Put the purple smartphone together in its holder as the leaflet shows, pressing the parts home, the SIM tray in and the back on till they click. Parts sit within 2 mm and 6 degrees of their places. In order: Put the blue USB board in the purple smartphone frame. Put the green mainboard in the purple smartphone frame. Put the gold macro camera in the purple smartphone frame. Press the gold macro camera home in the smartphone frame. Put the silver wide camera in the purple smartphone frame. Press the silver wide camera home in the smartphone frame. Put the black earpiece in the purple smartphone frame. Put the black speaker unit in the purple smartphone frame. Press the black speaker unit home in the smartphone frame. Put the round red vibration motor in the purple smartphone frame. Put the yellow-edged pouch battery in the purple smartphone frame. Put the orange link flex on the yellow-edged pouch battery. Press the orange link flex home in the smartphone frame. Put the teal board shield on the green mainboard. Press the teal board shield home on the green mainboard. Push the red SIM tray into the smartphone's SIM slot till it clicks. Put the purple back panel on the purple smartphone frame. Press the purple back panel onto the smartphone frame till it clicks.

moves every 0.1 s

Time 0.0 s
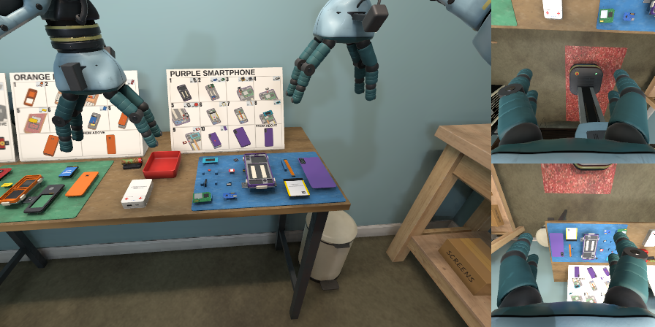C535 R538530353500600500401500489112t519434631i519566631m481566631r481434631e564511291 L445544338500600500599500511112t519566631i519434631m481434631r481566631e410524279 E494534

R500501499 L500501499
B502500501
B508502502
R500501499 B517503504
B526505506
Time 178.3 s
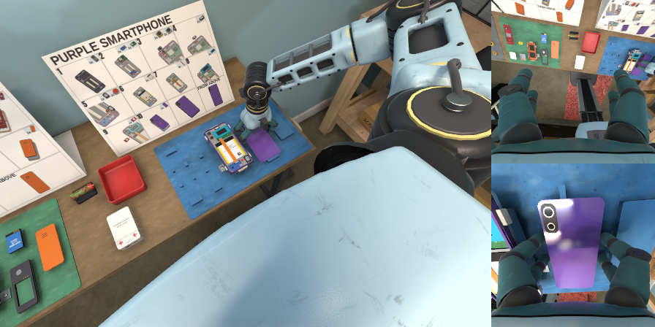C564 R508655353500600500588500548074t519454631i519544630m481546631r481455631e570557339 L393535294500600500576500565112t519566631i519434631m481434631r481566631e397514225 E460564

Rt500504496m500496495r500504495
Rt500501500i500497500m500498500r500502501
Rt500503502i500491501m500493502r500507503
Rt500504503i500490501r500508503
Rt500507501i500490496m500491500r500510498
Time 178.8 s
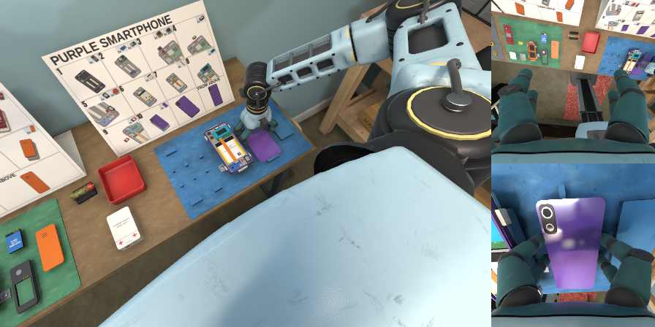C564 R508655353501600500588500548070t519455631i519541628m481543631r481457631e570557339 L393535294500600500576500565112t519566631i519434631m481434631r481566631e397514225 E460564

hold
Rr500508497
Ri500497498
Ri500499502
Ri500500502r500501499
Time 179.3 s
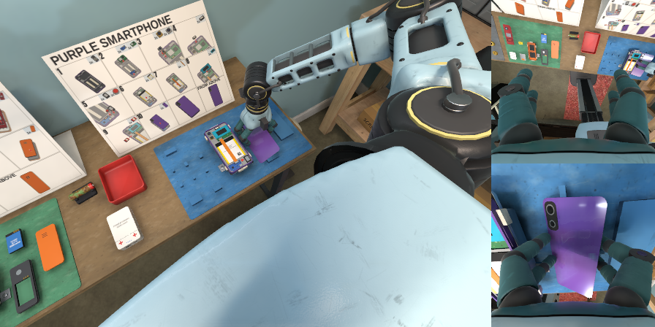C564 R508655353500600500588500548057t519461631i519534624m481536630r481465628e570557339 L393535294500600500576500565112t519566631i519434631m481434631r481566631e397514225 E460564

Rm500499499
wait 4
R500500499
R500499499t500498500i500504502m500504501r500496501
Rt500493500i500511504m500511502r500489503
Rt500489500i500515505m500515502r500485504
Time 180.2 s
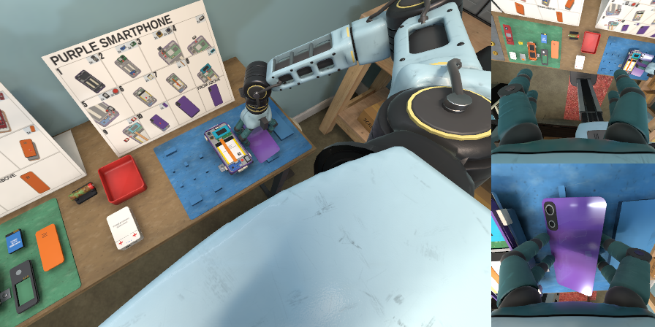C564 R508654353501600500588500548062t519459631i519537628m481538630r481463628e570557339 L393535294500600500576500565112t519566631i519434631m481434631r481566631e397514225 E460564

Ri500513503r500487503
hold
Rt500498500m500504500
Rm500502500
hold
Rt500505500i500494500m500495500r500505500
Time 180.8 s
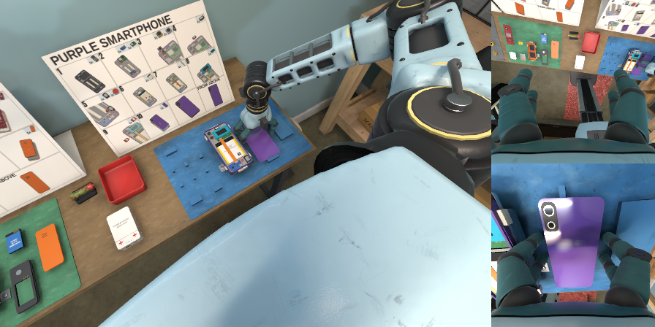C564 R508654353501600500588499548084t519450631i519550631m481550631r481450631e570557339 L393535294500600500576500565112t519566631i519434631m481434631r481566631e397514225 E460564

hold
Rt500505500i500494499m500495500
Rt500503498m500497499r500503499
Rt500504500i500493500m500493500r500506500
Rt500505500i500492501m500492500r500507500
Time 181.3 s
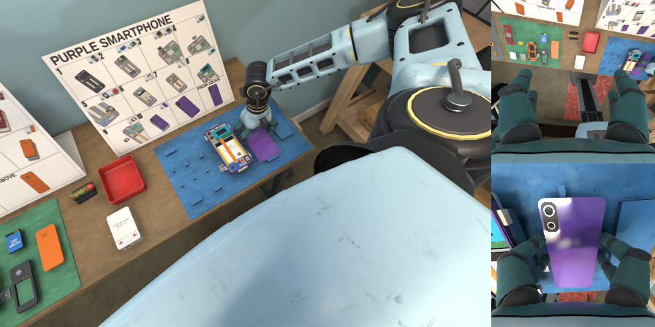C564 R508654353501600500588499548072t519456630i519544630m481544631r481456631e570557339 L393535294500600500576500565112t519566631i519434631m481434631r481566631e397514225 E460564

Rt500506500i500491498m500491500r500508500
Ri500492498m500493500
hold
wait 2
R500499498
R500498498
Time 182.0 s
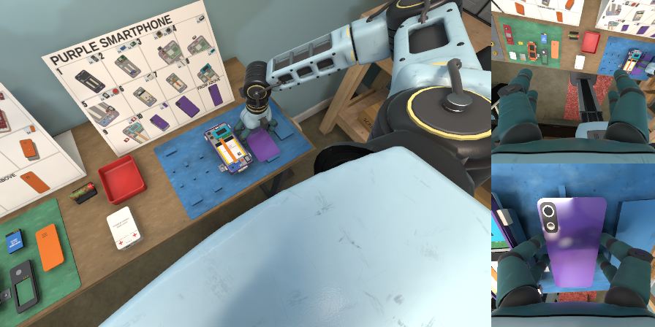C564 R508654353501600500588499548070t519457630i519543629m481543631r481457631e570557339 L393535294500600500576500565112t519566631i519434631m481434631r481566631e397514225 E460564

R500496498
R500494499i500493500r500506500
R500493499t500504500m500494500
R500493499
R500494499
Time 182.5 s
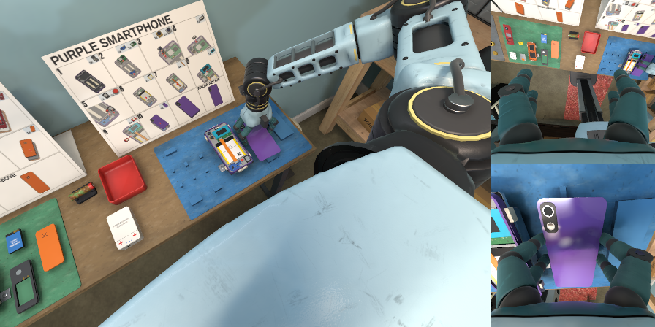C564 R508652353501600500588499548070t519457630i519543629m481543631r481457631e571556338 L393535294500600500576500565112t519566631i519434631m481434631r481566631e397514225 E460564

R500495499
hold
hold
hold
R500493498
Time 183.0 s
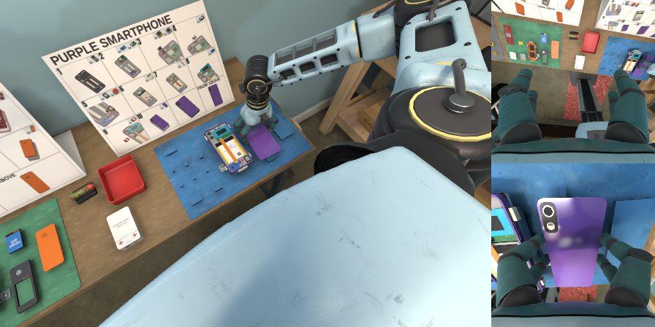C564 R508650353501600500588499548070t519457630i519543629m481543631r481457631e572556338 L393535294500600500576500565112t519566631i519434631m481434631r481566631e397514225 E460564

R499487498
R493481495
R486481491500499500500
R476487486500498500500
R470494483
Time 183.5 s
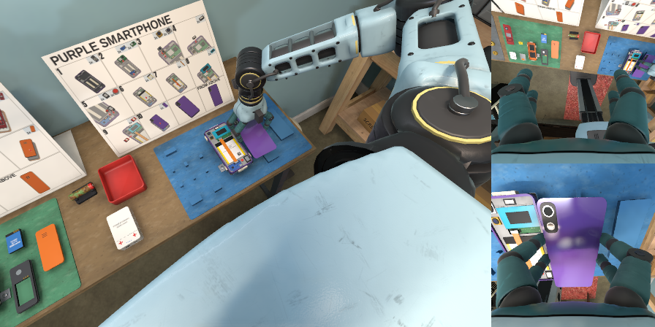C564 R502643350500600500587499549070t519457630i519543629m481543631r481457631e571555339 L393535294500600500576500565112t519566631i519434631m481434631r481566631e397514225 E460564

R466499481500498500500
R466500480500497500500
R468500481
R472500483500498501500
R479502488e479501505
